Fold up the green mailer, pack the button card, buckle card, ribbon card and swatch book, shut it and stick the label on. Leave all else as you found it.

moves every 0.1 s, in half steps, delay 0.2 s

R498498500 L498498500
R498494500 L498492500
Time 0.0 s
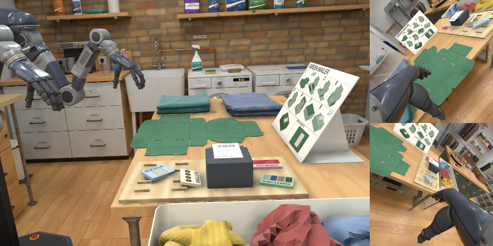C516 R390552492500600500595500469096t515488623i521606624m504606625r487607622l472604602e330568506 L436557593500600500405500531096t515512623i521394624m504394625r487393622l472396602e368567616

R498480500e502482500 L498480500e502480500
R498464500e500464500 L498464500e500464500
R496454501e502456500 L496454501e500456500
R496454501e502458500 L496456501e502458500
R498462500e498462500 L498462500e498462500
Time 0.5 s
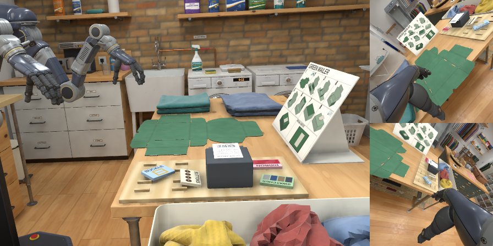C516 R390546492500600500595500469096t515488623i521606624m504606625r487607622l472604602e331564506 L436551593500600500405500531096t515512623i521394624m504394625r487393622l472396602e368562616

R498478500e492474502 L498478500e496474501
hold
hold
hold
hold
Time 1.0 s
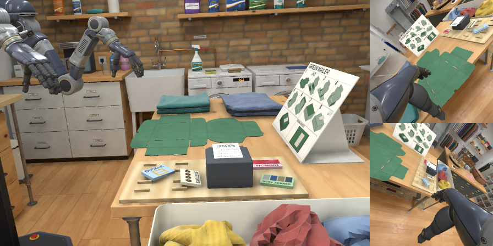C516 R390539492500600500595500469096t515488623i521606624m504606625r487607622l472604602e330555506 L436545593500600500405500531096t515512623i521394624m504394625r487393622l472396602e367554616

hold
R498498500
R502494500498498498500
R507488496495494495500e500496488
R511480496494488489500e497494476
R515474493491484487500e497492466
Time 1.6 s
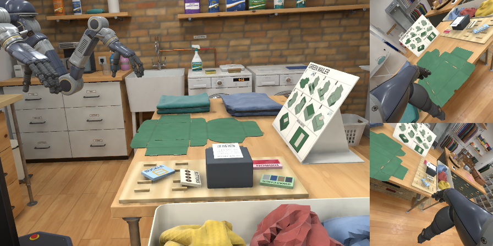C516 R390539492501600499595499470096t515488623i521606624m504606625r487607622l472604602e330555506 L436545593500600500405500531096t515512623i521394624m504394625r487393622l472396602e368554616

R519468492487480486500e496488458
R521466494485476485500e490486451
R519466494484472483500e483484444
R515468495485470485500e477482437
R512474498483470487500e471478434
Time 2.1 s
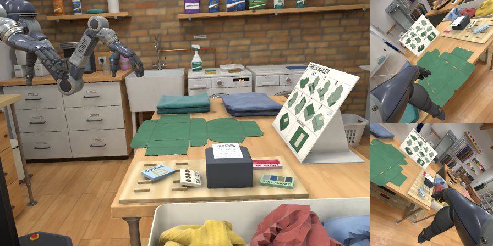C516 R397531490515598489598484490096t515488623i521606624m504606625r487607622l472604602e329553496 L436545593500600500405500531096t515512623i521394624m504394625r487393622l472396602e368554616

R506484499484470489500e460476432
R498494500486468493500e450476432
R492504502491470496500e444474436
R486516501494472501500e437472441
R477524498499474504500e433472448
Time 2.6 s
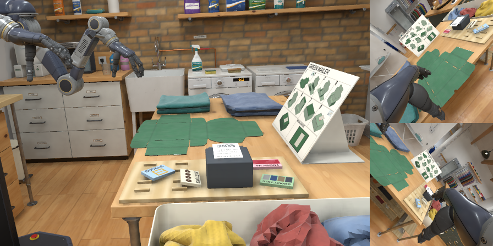C516 R399526489529594481594476522096t515488623i521606624m504606625r487607622l472604602e320547477 L436545593500600500405500531096t515512623i521394624m504394625r487393622l472396602e368554616

R471530498503478505500e428474455
R467536498505484505500e429474463
R467536496507488507500e431474469
R467534496510490508500e438476478
R467532496512494508500e446478484
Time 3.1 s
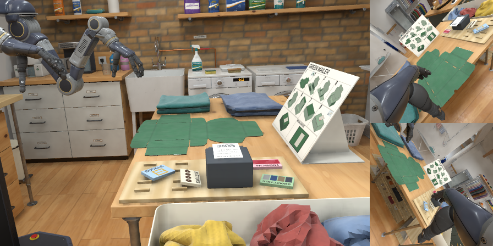C516 R393535489528595487589479541096t515488623i521606624m504606625r487607622l472604602e301539463 L436545593500600500405500531096t515512623i521394624m504394625r487393622l472396602e368554616

R471526498511496506500e453482489
R475520497509498504500e464486493
R482514500505498503500e477490496
R490506502502500502500e489494498
R496500503502500502500
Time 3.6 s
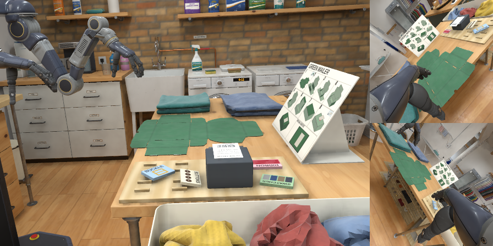C516 R385543488523597497588481543096t515488623i521606624m504606625r487607622l472604602e286534459 L436545593500600500405500531096t515512623i521394624m504394625r487393622l472396602e368554616

hold
hold
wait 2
R496498503
hold
hold
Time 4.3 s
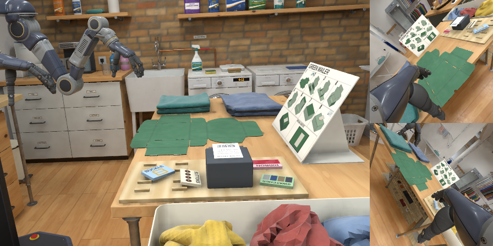C516 R384543488522598499588481543096t515488623i521606624m504606625r487607622l472604602e284533459 L436545593500600500405500531096t515512623i521394624m504394625r487393622l472396602e368554616

hold
L500498502
L502492502499502496500
L506482499500508490500e509496515
L510472498499512486500e513492526
L514464499499516484500e517488533
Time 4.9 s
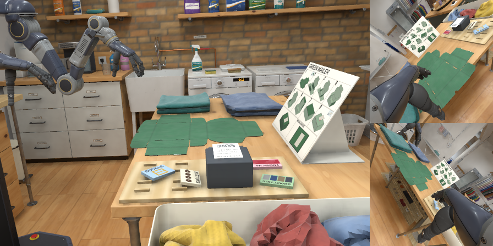C516 R384543488522598499588481543096t515488623i521606624m504606625r487607622l472604602e284533459 L437543593502600500405502533096t515512623i521394624m504394625r487393622l472396602e368554616

L514456497500520480500e519486543
L511454496501524475500e517484554
L505456495501526475500e514482562
L499460496504530477500e512480571
L491470496506532480500e507476578
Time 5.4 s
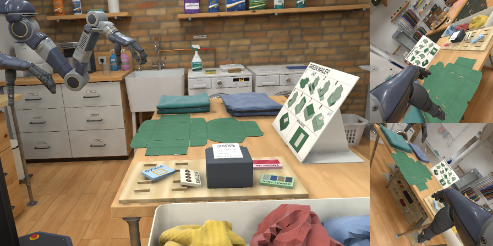C516 R384543488522598499588481543096t515488623i521606624m504606625r487607622l472604602e284533459 L441532591521598499415519550096t515512623i521394624m504394625r487393622l472396602e372551627

L483482497505532485500e498474582
L476496501506530489500e488474586
L470510502505530495500e482472585
L462522505504528501500e476472582
L457532511503524505500e468472578
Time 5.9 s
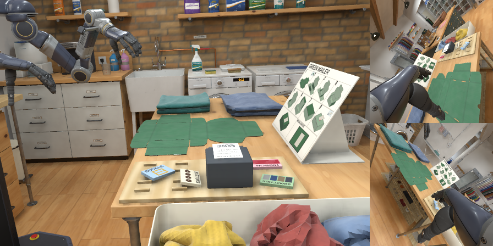C516 R384543488522598499588481543096t515488623i521606624m504606625r487607622l472604602e284533459 L438527590535594497437526574096t515512623i521394624m504394625r487393622l472396602e372544649

L456538515500520508500e463474571
L456538517498516513500e461474563
L458536516498514513500e463476552
L462532514498510513500e467480541
L468526512496506513500e474484532
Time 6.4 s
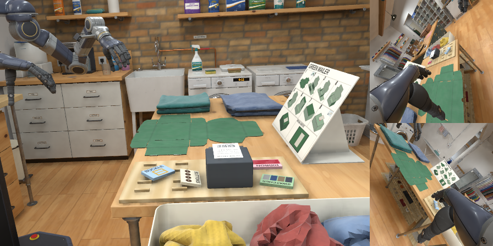C516 R384543488522598499588481543096t515488623i521606624m504606625r487607622l472604602e284533459 L426537593527596492452521585096t515512623i521394624m504394625r487393622l472396602e363537670

R498498500 L476518511498504509500e480488522
L485510507499502504500e488492513
L493504504e497496505
hold
hold
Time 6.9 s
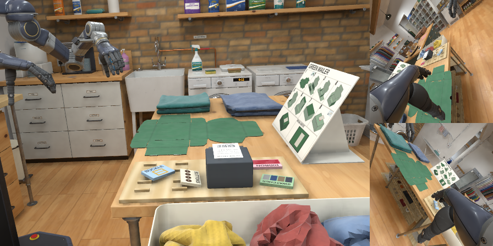C516 R384543488522598499588481543096t515488623i521606624m504606625r487607622l472604602e284533459 L420543595519598489454519587096t515512623i521394624m504394625r487393622l472396602e356533678

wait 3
L496498501
hold
L496498501
hold
hold
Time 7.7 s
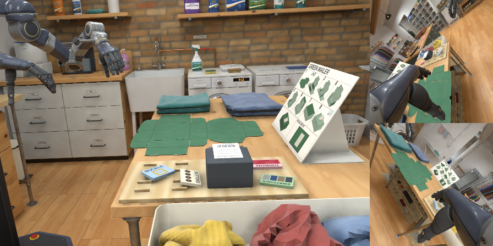C516 R384543488522598499588481543096t515488623i521606624m504606625r487607622l472604602e284533459 L419543595519598489454519587096t515512623i521394624m504394625r487393622l472396602e356533678

hold
B504501502
B512504507
B521509512
B530512517
B538515522
B545518526
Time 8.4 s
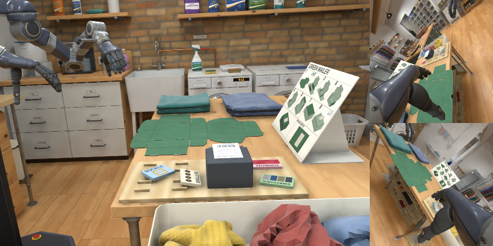C516 R390542490522597499587480545096t515488623i521606624m504606625r487607622l472604602e292533459 L423542598520597489453519586096t515512623i521394624m504394625r487393622l472396602e359533679

B549520528
B552521530
B553522531
B553522531
B550521529
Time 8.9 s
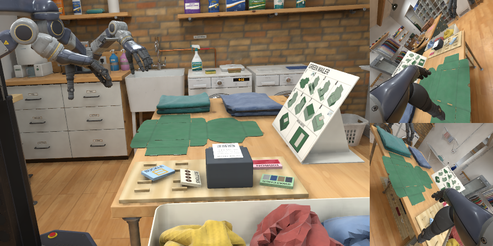C516 R427543503522598501582481553096t515488623i521606624m504606625r487607622l472604602e331533462 L449543614520598491444519581096t515512623i521394624m504394625r487393622l472396602e376533688

B546519527
B541517524
L494496499500500500500 B535514520
B526510515
B517506510
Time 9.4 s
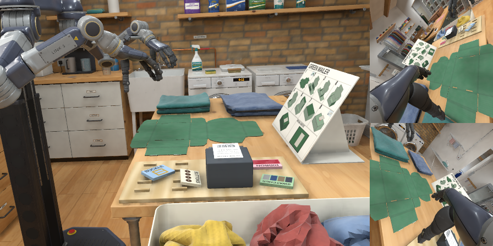C516 R463543522521598503576481562096t515488623i521606624m504606625r487607622l472604602e372533471 L473543635521598493436519574096t515512623i521394624m504394625r487393622l472396602e392533700

B508503505
L491496496
hold
hold
hold
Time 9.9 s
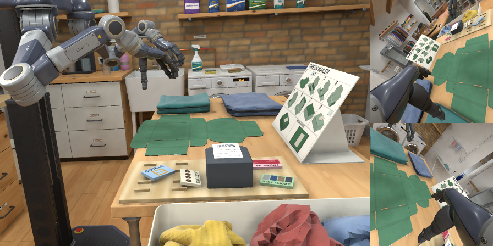C516 R474543529521598504574481565096t515488623i521606624m504606625r487607622l472604602e385533474 L480543641521598494433519572096t515512623i521394624m504394625r487393622l472396602e396533704

hold
hold
hold
hold
hold
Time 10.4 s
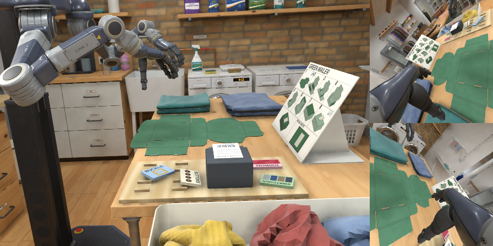C516 R474543528521598504574481565096t515488623i521606624m504606625r487607622l472604602e385533474 L480543641521598494433519572096t515512623i521394624m504394625r487393622l472396602e397533704

hold
Ri499500500m500496500
Ri497500500m500476497r500484501l500495502
Ri496500500m501450480r500456492l502471507
Ri496500500m502447457r502439465l506443491
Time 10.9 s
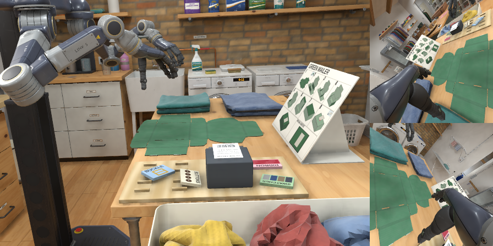C516 R474543528521598504574481565096t515488623i521606624m504605625r487607622l472604602e385533474 L480543641521598494433519572096t515512623i521394624m504394625r487393622l472396602e397533704

Ri497500500m502468458r503455448l507443463
Rm501489476l504470455
Rm500498493l500494469
Rm500499495l500500491
R500502500t500502501i500498501r500501496l501501496 L498502498
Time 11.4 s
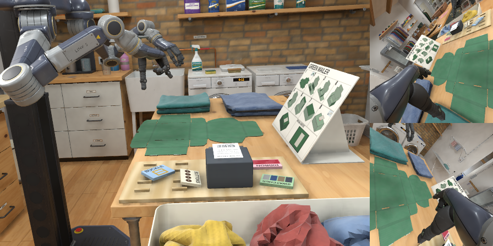C516 R474543528521598504574481565072t515488623i515605624m506544580r490540573l479537572e385533474 L480543641521598494433519572096t515512623i521394624m504394625r487393622l472396602e397533704

R522528506498492502500t500510501i500489501 L501524473503512504500
R547560513499482506500t500512501i500488501 L505554442504526507500
R564578516500478508500t500513501i500488496 L512570426505532507500
R566582515498478509500i500489488 L513574424505532507500
R564580516497478507500i501488483e563500522 L510572425506532509500e557504468
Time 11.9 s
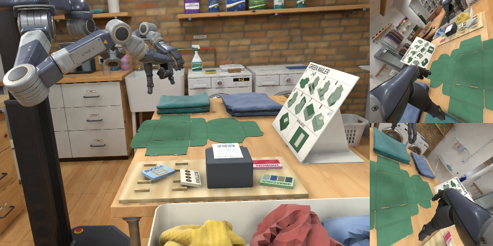C516 R479549530519598505570483569058t515495624i515594626m506543575r490540567l479539560e390534476 L480549635517598494440516578096t515512623i521394624m504394625r487393622l472396602e401534702

R562578516499478506500t500501497i501490487e569496527 L506568425504532509500e560500466
R562576516499480506500t500505493i500497494 L504568426504532507500e561504457
R562578516497480507500t500510485i500497499 L506570425504532507500e561506449
R562576516497478507500t500510484 L510570425505532507500e564502442
R562574516499478504500t500509490i500499500 L510568427505530507500
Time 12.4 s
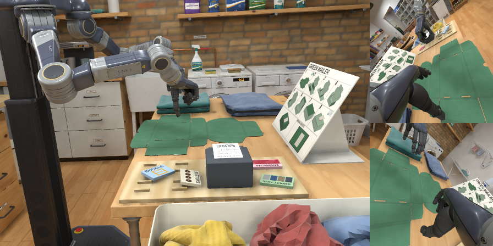C516 R497573534509599507555489583038t516506623i516576608m506543575r490540567l479539560e408534483 L483569613507600495466507594096t515512623i521394624m504394625r487393622l472396602e417536692

R543550510498486502500t500503502i501494498m500500498r500500498l500500499 L506546450503520505500
R513516506t500501499i500499500m500500499r500500499l500499500 L500516482500508502500
R498496500500500498500t500501498i500498499
Rt501509495i501493498m500500498r500500498l500500498
Rt501499498i500502500m500500501r500500501l500501500 L496498501
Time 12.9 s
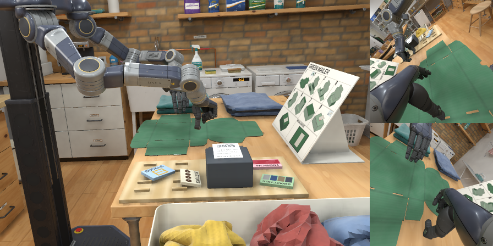C516 R511589538503600506542493591025t516518610i517571607m506543573r490540565l479539559e425532496 L486584598499600498488502599096t515512623i521394624m504394625r487393622l472396602e430536680

Rt500499499l500500501
Rt500497500i499506502l500500501
hold
R498498500 L500498502
hold
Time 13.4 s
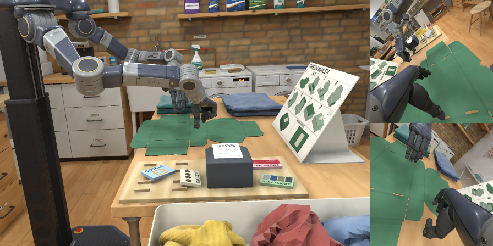C516 R510588538503600506542493590024t516520606i517574607m506543574r490540566l479539560e425532496 L485584598500600498488502599096t515512623i521394624m504394625r487393622l472396602e430536680

hold
hold
R498524502 L498534498
R496550503 L498568498
R495554503 L498576498e488526482
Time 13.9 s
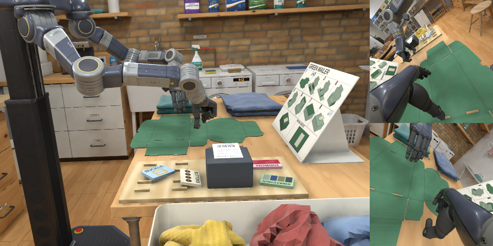C516 R510588537503600506542493590024t516520606i516574608m506543574r490540566l479539560e425532496 L485584598500600498487502599096t515512623i521394624m504394625r487393622l472396602e430536680

R496544501 L496568501e491520485
R496530501 L494550501e493516487
R496518501 L496530501e496510491
R496508501 L498514500e499504494
hold
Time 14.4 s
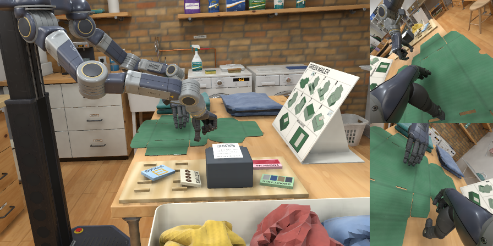C516 R510601538503600506542493590024t516520606i516574608m506543574r490540566l479539560e426536501 L485602598500600498488502599096t515512623i521394624m504394625r487393622l472396602e427543676

hold
hold
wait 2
R498496500 Lm500499500
hold
hold
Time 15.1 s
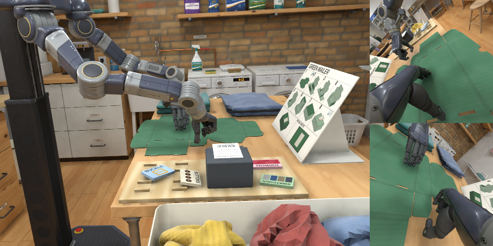C516 R510602538503600506542493590024t516520606i516574608m506543574r490540566l479539560e426536501 L485603598500600497487503599096t515513623i521394624m504394625r487393622l472396602e426543675

Lt500499500
hold
L496504501500500500500
L496508501
L496514501m500499501
L498518500
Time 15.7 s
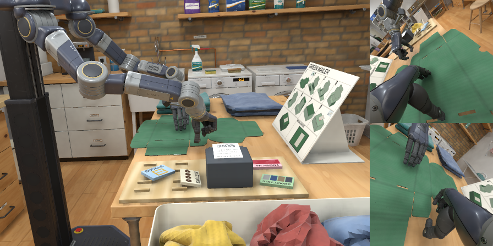C516 R510602538503600506542493590024t516520606i516574608m506543574r490540566l479539560e426536501 L485603598500600497487503599096t515513623i521394624m504394625r487393622l472396602e426543675

L496522501
R500500500 L496526501t500497501m499498501
hold
Lt501495502m499497501
Lm499496501
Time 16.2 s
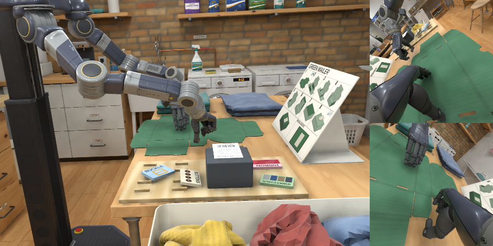C516 R509601538503600506542493590024t516520606i516574608m506543574r490540566l479539560e426536502 L485603598501600496487504599096t515515622i521394624m505395625r487393622l472396602e426544675

Lt501494501
Lm498495500
R500504500 L496528503t500493501
R500518500 Lt500492502
R500534500 Lt500492502
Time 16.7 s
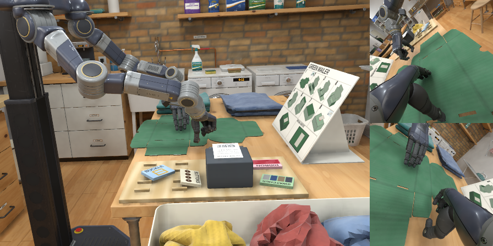C516 R509601538503600506542493590024t516520606i516574608m506543574r490540566l479539560e426536502 L485603598501600496487504599096t515514622i521394624m505395625r487393622l472396602e426544675

R502530500
R502518500 Lt500493502
R500508500
R500504500 Lt499494501m497496501
R502502508
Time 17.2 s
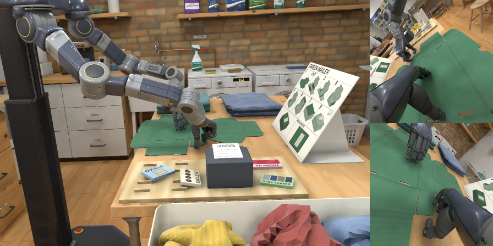C516 R509607538503600506542493590024t516520606i516574608m506543574r490540566l479539560e427537505 L485604598501600497487503599096t516514622i521394624m505394625r487393622l472396602e426544675

R501502516
R502502520
R502502520
R501502516
R501502514
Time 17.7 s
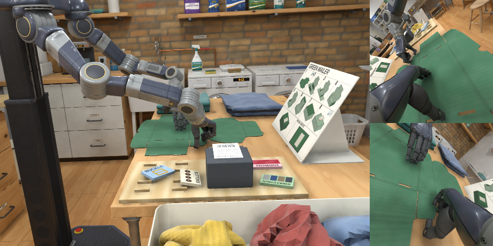C516 R509608540503600506542493590025t516519607i516574608m506543574r490540566l479539560e427537505 L485603598501600497487503599096t515513622i521394624m505393625r487393622l472396602e426544675

Lm497496500
Rt502503499
Rt502504499
Rt503504498
Rt503505498
Rt504505498 Lm497495501
Rt504505498 Lt499494501
Rt504506498
Rt505506497
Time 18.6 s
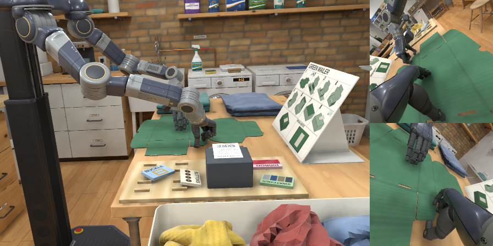C516 R509607541503600506542493591026t515517607i516574608m506543574r490540566l479539560e427538506 L485603598501600497488504599096t515514622i521394624m504394625r487393622l472396602e426544675

R500502512
R500502510t505506497 Lm496495500
R500498510
R500492512t505505497
R501486514t505505497e500494492
R499480516 Lt498494501
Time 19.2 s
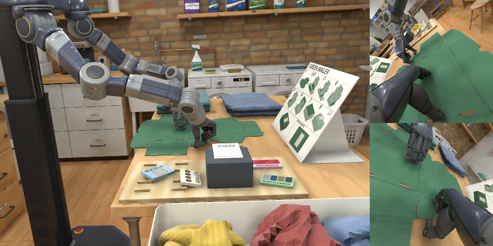C516 R509607540504600506542493591025t516519607i516575608m506543574r490540566l479539560e427538505 L485603598501600496488504599096t515514622i521394624m504393625r487393622l472396602e426544675

R500476520t504504497
R500474522
R501472526
R500474531
R500478533t503502499 Lm498496500
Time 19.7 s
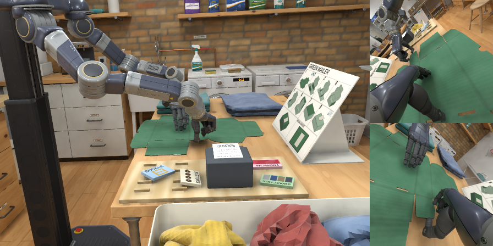C516 R510602541504600506542493590023t518521605i516575608m506543574r490540566l479539560e427536502 L485603598501600496488504599096t515514622i521394624m504393625r487393622l472396602e426544675

R500484533t503501499
R500490529509500496500t503500500
R499494525519500492500
R498500521523500491500t502499501
R498502523523500491500t502498501
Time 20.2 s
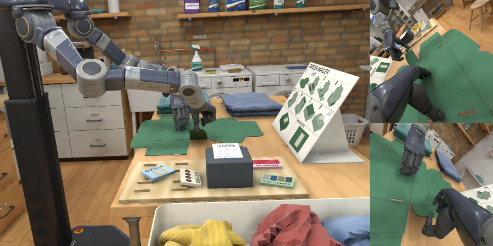C516 R510594546505599509542490590022t519522604i516575608m506543574r490540566l479539560e426535501 L485603598501600497487503599096t515514622i521394624m504393625r487393622l472396602e426544675

R497500527526500489500
R499498535528500486500t502497502e477530509
R500506539522500489500t502496502
R500514541513500495500 Lm498497501
R499524547502500500500t500494503
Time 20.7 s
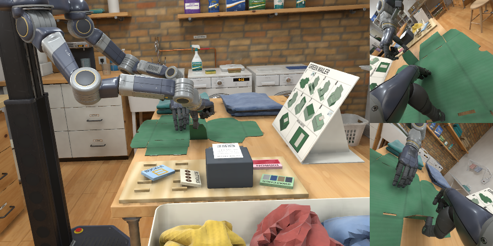C516 R510589552515594531539465585021t519522604i516575608m506543574r490540566l479539560e421541502 L485603598501600497487503599096t515514622i521394624m504393625r487393622l472396602e426544675

R503526548495500503500t499493503 Lm499498501
R506514540491500504500
R503514528485500507500t498498500 Lt499494501
R503514524483500507500t498500500 L496528499
R503516526481500508500t499501499
